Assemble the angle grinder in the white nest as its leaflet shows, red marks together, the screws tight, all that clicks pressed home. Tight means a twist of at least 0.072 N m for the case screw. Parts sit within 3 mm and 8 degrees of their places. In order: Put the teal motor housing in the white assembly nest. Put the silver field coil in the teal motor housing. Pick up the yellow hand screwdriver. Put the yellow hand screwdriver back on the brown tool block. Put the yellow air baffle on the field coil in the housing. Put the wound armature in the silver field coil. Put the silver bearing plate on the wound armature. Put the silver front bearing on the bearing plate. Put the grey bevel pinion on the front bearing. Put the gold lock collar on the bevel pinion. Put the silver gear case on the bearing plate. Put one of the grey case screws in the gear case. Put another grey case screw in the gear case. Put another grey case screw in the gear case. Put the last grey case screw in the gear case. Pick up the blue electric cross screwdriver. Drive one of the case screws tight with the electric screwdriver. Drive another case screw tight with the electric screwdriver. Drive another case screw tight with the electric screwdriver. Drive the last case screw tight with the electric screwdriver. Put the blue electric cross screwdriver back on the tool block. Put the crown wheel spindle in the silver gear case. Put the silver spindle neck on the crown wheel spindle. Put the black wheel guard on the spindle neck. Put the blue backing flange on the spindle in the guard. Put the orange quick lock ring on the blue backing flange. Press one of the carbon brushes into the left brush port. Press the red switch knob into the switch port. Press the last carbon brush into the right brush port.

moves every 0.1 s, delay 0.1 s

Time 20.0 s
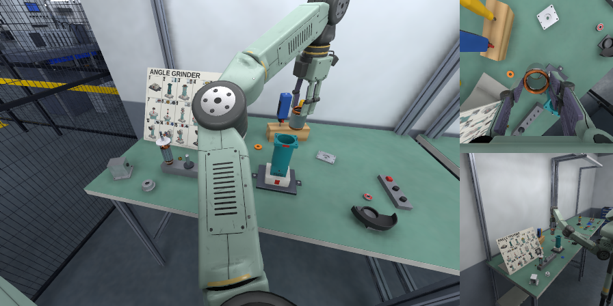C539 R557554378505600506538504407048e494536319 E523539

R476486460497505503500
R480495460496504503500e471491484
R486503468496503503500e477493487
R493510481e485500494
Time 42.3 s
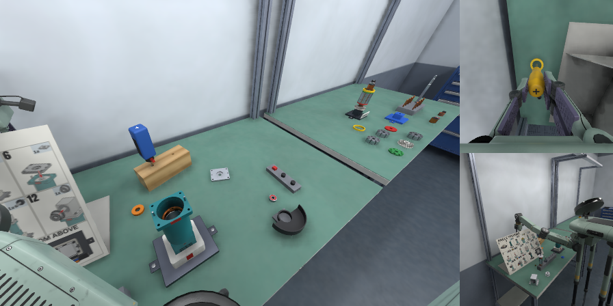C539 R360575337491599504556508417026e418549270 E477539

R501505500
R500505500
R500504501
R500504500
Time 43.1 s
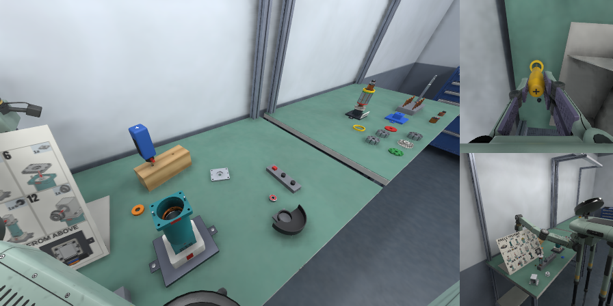C539 R361579338491599504556508418026e416551268 E477539

hold
hold
hold
hold
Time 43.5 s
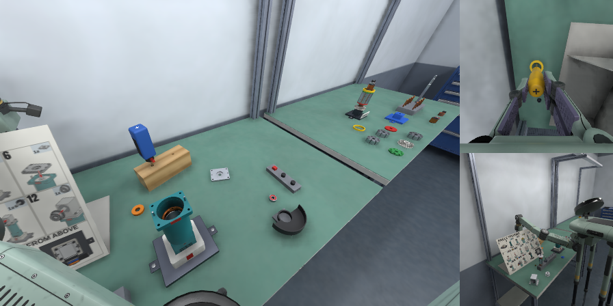C539 R361578338491599504556508417026e417551268 E477539

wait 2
Re503492498
Re505485497
Re506484498
Re507485499
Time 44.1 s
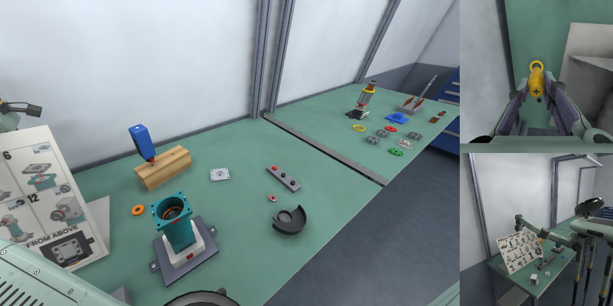C539 R361579338491600504556508417026e418548267 E477539

Re507485499
Re508485500
R500500500e508486501
Re506491501
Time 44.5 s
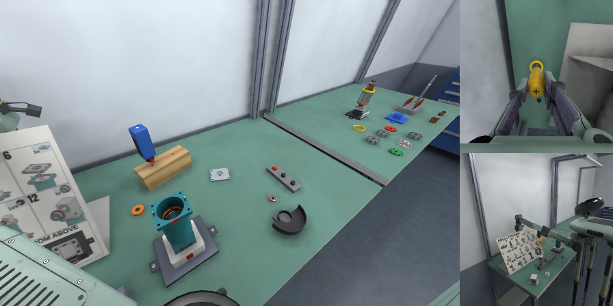C539 R361578337491600504556508417026e421542267 E477539

hold
hold
hold
B500498500
B501493500
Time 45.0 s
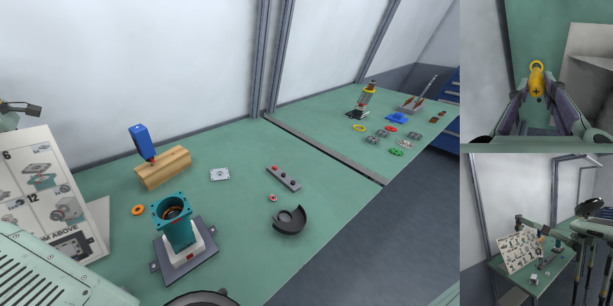C539 R361578337491600504556508417026e422539267 E477539

B503488500
B504483500
B505478500
B506473500
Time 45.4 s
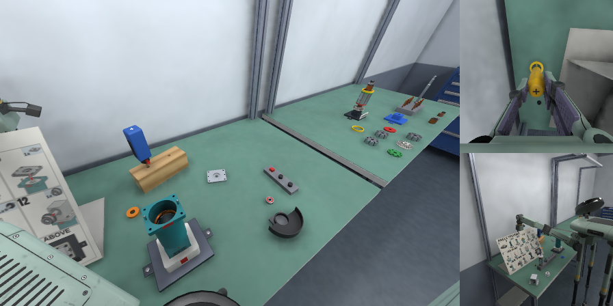C539 R361578337491599504556508418026e422539267 E477539

B508468500
B508464500
B509462500
B509461500
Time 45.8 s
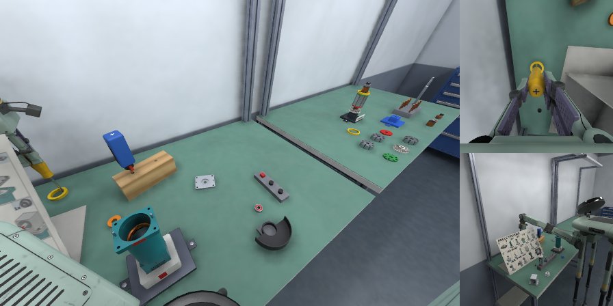C539 R361578337491599504556508418026e422539267 E477539

B509459500
B509458500
B510458500
B510459501
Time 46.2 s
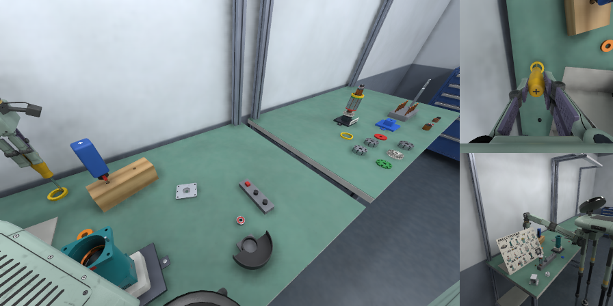C539 R361578337491599504556508417026e424539269 E477539

B509460501
B508462500
B508465500
B507468500
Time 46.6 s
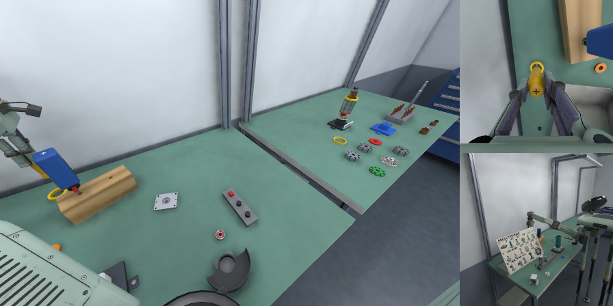C539 R361578337491599504556508417026e423539268 E477539

B506472500
B505477500
B505481500
B503487500
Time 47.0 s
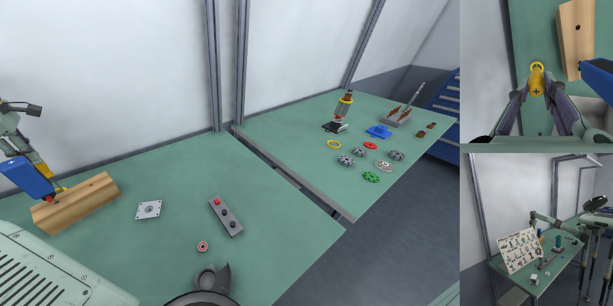C539 R361578337491599504556508417026e423539268 E477539

B502493500
hold
hold
hold
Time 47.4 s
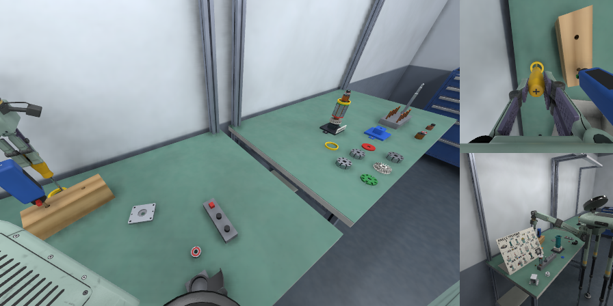C539 R361578337491599504556508417026e422539267 E477539

hold
R509500506500500500500
R518500512e498502498
R526500517e496506499
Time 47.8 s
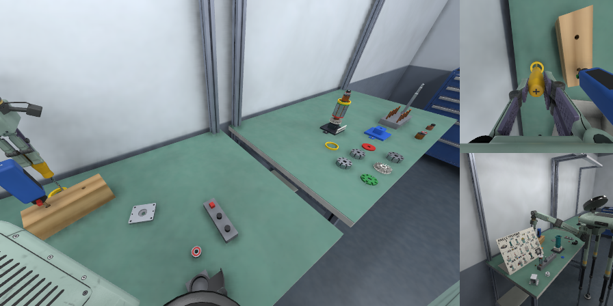C539 R362578338491600504556508418026e422539267 E477539

R529500518500500499500e498505501
R532500520e498505503
R532500521501500498500e499504506
R532500521e502501507
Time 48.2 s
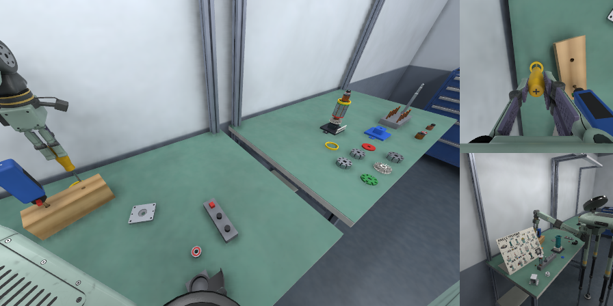C539 R376579348491600504556508417026e421541268 E477539

R532499521
R532499521
R532500521500501499500
R532500521e503505513
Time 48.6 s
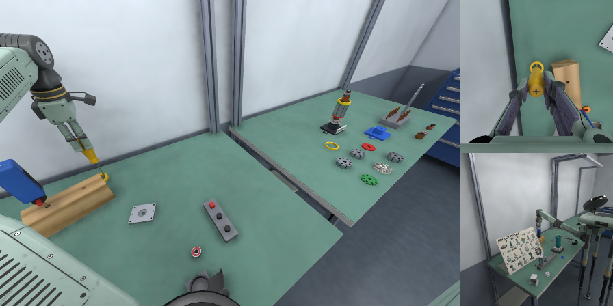C539 R388578356492600505556508418026e423541271 E477539

R532500521501500499500e502507514
R531500520501500499500
R532499520
R532499521
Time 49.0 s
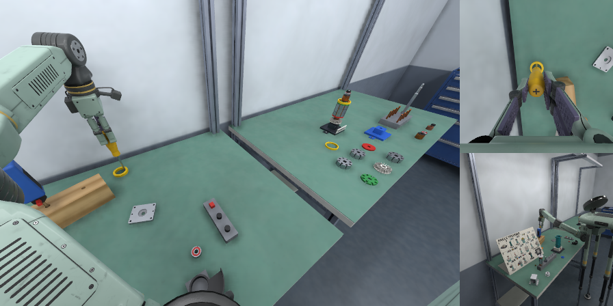C539 R402578365494600505556508417026e424542277 E477539

R531500520
R526500516501500499500
R518498512
R505492504
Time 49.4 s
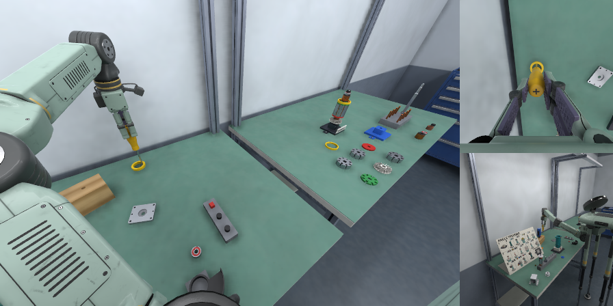C539 R415578374494600506556508417026e429541285 E477539

R493486495
R479486485
R469490479
R460495473
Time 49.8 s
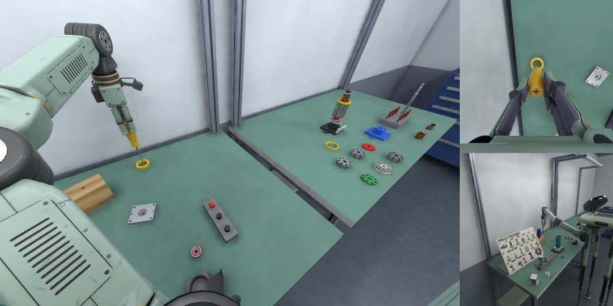C539 R412574372494600506556508417026e429540283 E477539

R456498469499500500500
R453499466499500501500
R454499467
R453500466
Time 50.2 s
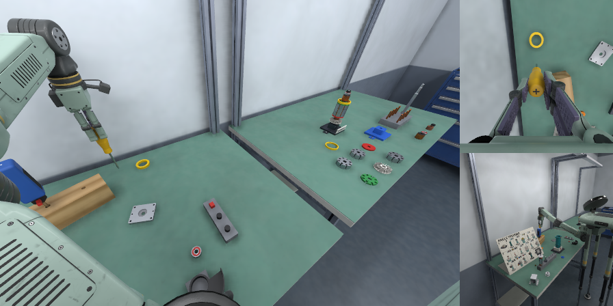C539 R394572359494600506555508417026e424541274 E477539

R455501465
R458502465499500501500
R461501468
R467501474
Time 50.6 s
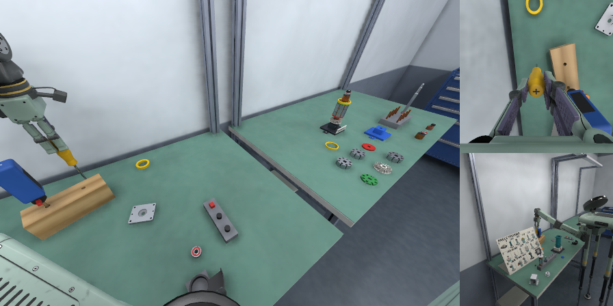C539 R375572343494600505555508417026e420542266 E477539

R474501479
R486500488
hold
hold
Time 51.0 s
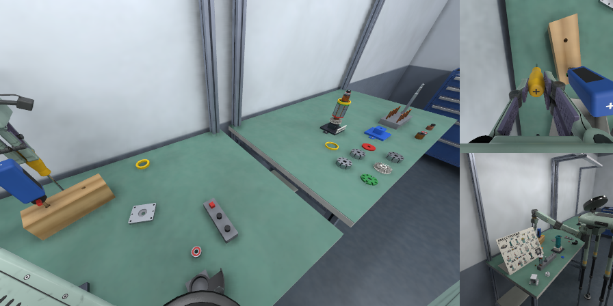C539 R364573334494600505555508417026e419543264 E477539

hold
hold
R500500500
B500501500
B499504500
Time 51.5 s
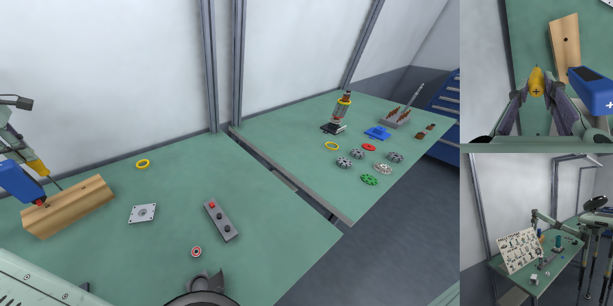C539 R364573334493600505555508417026e419543264 E477539

B499507500
B498511500
B497515500
B496519500
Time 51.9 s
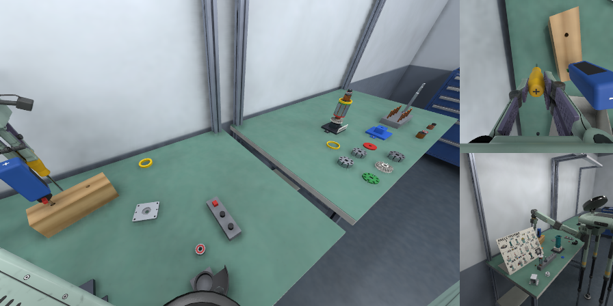C539 R364573334493600505555508417026e419543264 E477539

B496522500
B495525500
B495528500
B494531500
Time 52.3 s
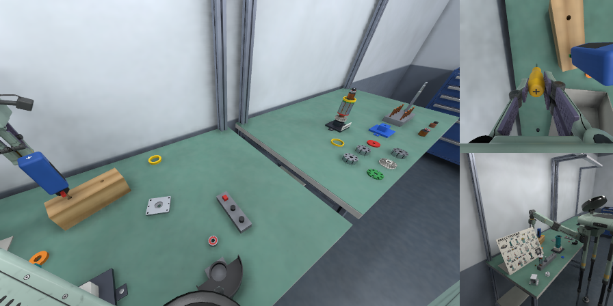C539 R364573334493600505555508417026e420543264 E477539

B493533500
B493535500
B493538500
B493540500
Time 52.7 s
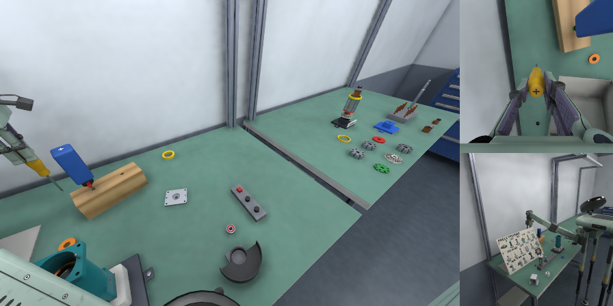C539 R364573334493600505555508417026e420543265 E477539

B492541500
B492542500
B492543500
B491545500
